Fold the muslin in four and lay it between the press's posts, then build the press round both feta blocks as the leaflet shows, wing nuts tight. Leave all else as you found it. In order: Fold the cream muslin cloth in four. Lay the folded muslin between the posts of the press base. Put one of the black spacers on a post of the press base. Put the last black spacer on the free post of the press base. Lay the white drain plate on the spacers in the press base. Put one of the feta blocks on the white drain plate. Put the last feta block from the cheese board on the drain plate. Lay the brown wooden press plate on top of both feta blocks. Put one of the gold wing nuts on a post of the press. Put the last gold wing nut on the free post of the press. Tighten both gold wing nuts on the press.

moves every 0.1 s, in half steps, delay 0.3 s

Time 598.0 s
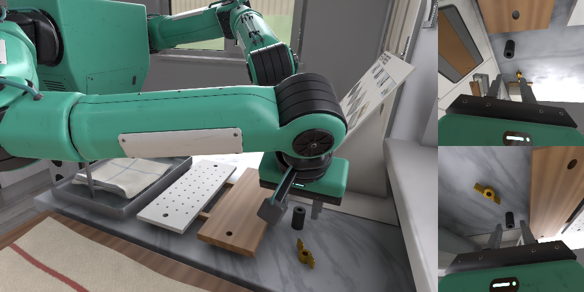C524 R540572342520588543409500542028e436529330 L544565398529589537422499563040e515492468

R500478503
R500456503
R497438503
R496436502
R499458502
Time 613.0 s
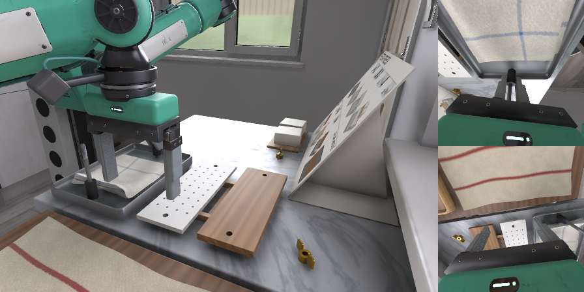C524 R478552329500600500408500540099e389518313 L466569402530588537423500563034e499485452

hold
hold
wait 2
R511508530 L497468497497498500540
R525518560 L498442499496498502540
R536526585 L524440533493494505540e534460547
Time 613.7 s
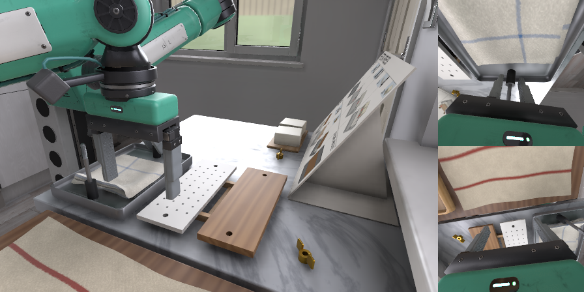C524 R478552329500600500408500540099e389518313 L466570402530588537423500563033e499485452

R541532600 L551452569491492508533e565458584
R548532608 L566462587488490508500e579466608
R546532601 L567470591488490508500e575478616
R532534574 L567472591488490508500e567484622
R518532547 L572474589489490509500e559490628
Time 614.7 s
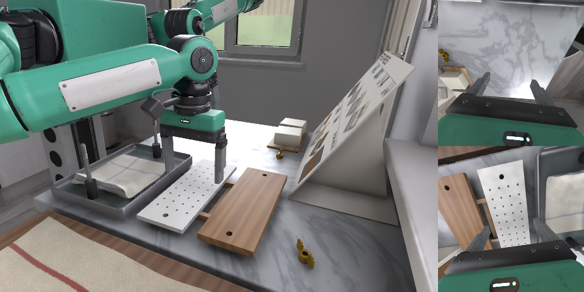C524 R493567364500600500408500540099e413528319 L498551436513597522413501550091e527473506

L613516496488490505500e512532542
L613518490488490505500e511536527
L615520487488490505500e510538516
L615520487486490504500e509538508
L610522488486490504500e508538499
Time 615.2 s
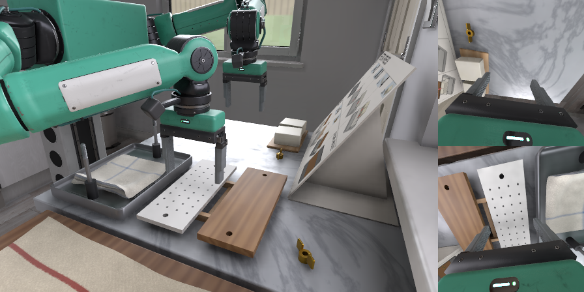C524 R493567364500600500408500540099e413528319 L529554438504599510409500541091e531482524

L584526490490494502500e506534492
L553528493494496500500e505528488
L524518494
R499498502 L504504498498500499500
hold
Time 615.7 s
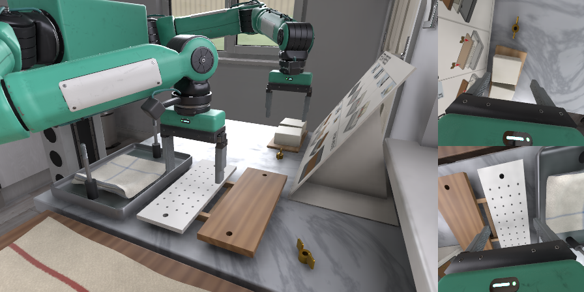C524 R493567364500600500408500540099e413528319 L555561435500600501406499534091e533491525

hold
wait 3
L497498500
hold
hold
hold
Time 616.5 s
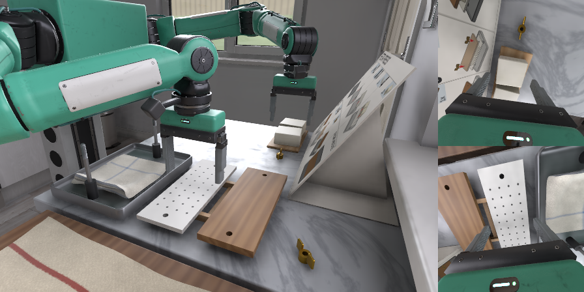C524 R493567364500600500408500540099e413528319 L556562435500600500406500534091e533491524

R500518500
R500536500
R497538500
R497530500500502500460
R499516502500502500460
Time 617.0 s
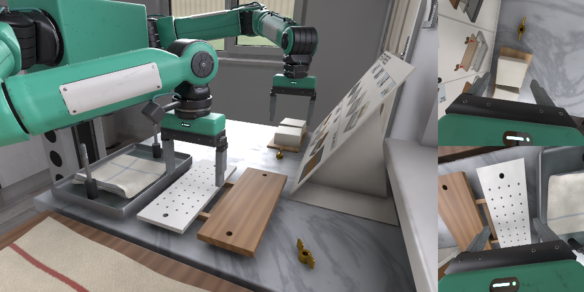C524 R493571363500600500408500540099e413530319 L556562435500600500406500534091e533491524

R499504502500498500460
R499500502500498500490
R499502502500500500490
R499502502500500500490
hold
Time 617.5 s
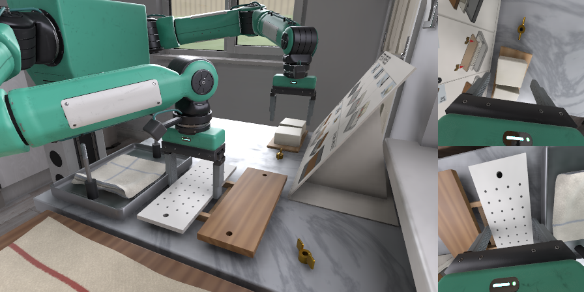C524 R493575363500600500409500540090e412531320 L556562435500600500406500534091e533491524

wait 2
R500478503
R500456503
R499436504
R499434504
R499456502
R499484502
hold
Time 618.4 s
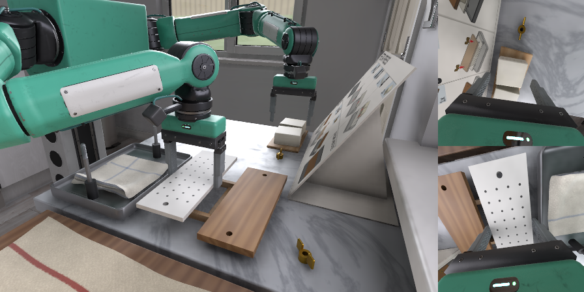C524 R493565364500600500408500540090e414527319 L556562435500600500406500534091e533491524

R499498502
R495494503
R478476510e492482494
R455456520e476460485
R434434528e467454483
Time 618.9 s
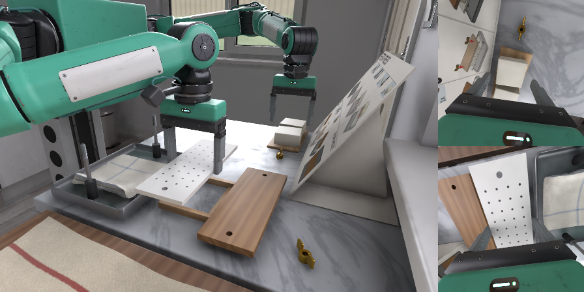C524 R493562364500600500408500540090e414526319 L556562435500600500406500534091e533491524

R422424531500502500500e460440482
R416424534e465444486
R415432539502502501500e465446489
R410456542e455452491
R408480541
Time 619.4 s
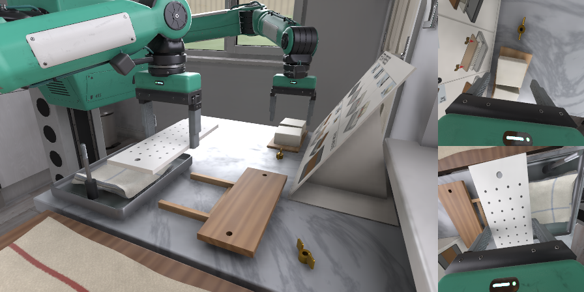C524 R478547369501600499409501541090e405512315 L556562435500600500406500534091e533491524

R430512530
R462532515500502503500
R485524506
hold
hold
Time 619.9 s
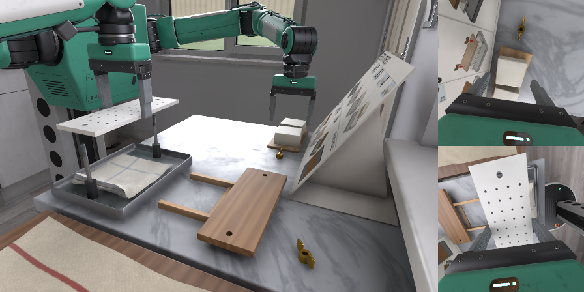C524 R457542378501600500409501542090e394507313 L556562435500600500406500534091e533491524

hold
R499504502
R499510502
R496510502
R496508502 L499498502
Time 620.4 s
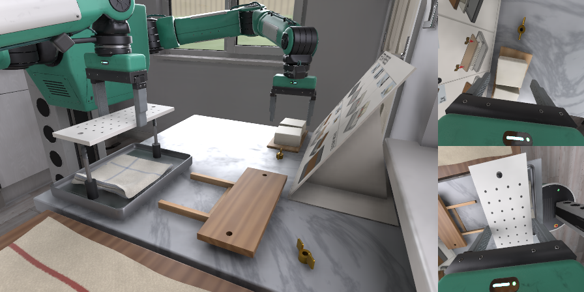C524 R456545379500600500410500543090e394508313 L556562435500600500406500534091e533491524

R499508502
R500510503
R500508503
hold
hold
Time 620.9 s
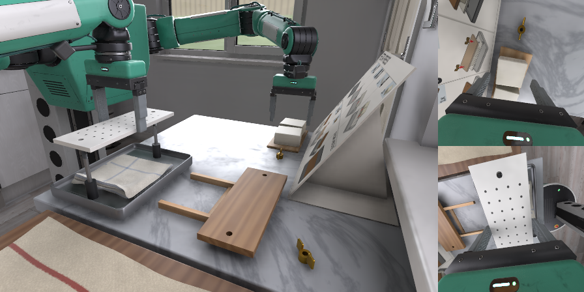C524 R455548378500600499410500543090e393509313 L556562435500600500406500534091e533491524

hold
R499514502
R499528502500500500500
R499528502
R500520503
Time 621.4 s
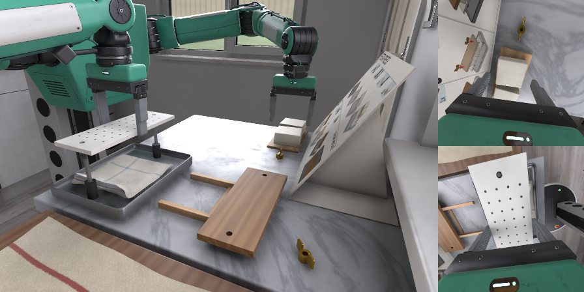C524 R456549379500600500409500542090e393510313 L556562435500600500406500534091e533491524

R500510503
hold
R499496502
hold
R499500502
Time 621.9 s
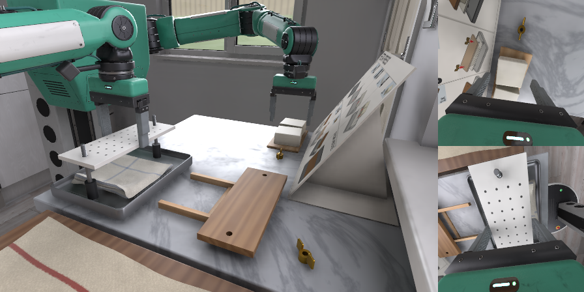C524 R456556379500600500409500542090e392513313 L556562435500600500406500534091e533491524

R497520503
R497542503
R497546503
R496538502500502500517
R496520502
R497504503500500500500
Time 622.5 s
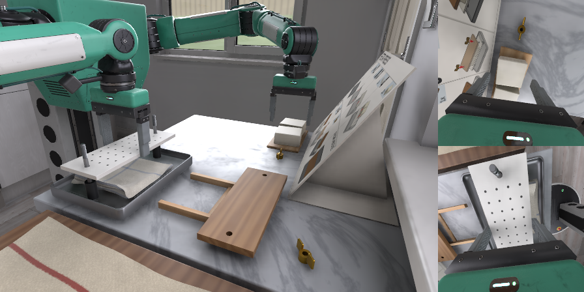C524 R456563379500600500409500542090e391516313 L556562435500600500406500534091e533491524

hold
hold
hold
hold
hold
R499470502500500500503e506480500 L499516502
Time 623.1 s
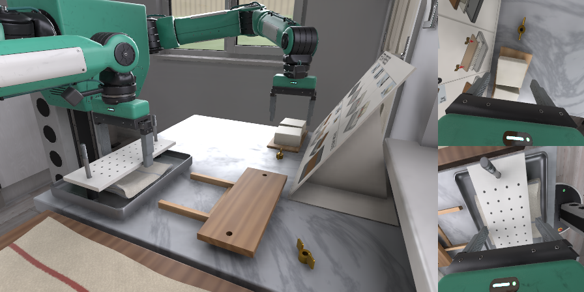C524 R455566379500600500410500543107e391517313 L556562435500600500406500534091e533491524

R504442498e505474497 L500534500
R536448476500498500496e514482499 L500540500
R571470450500498500500 L499540502500500500495
R590482440 L499538502
R596484439 L500526500498502499495
R596488439 L499514502
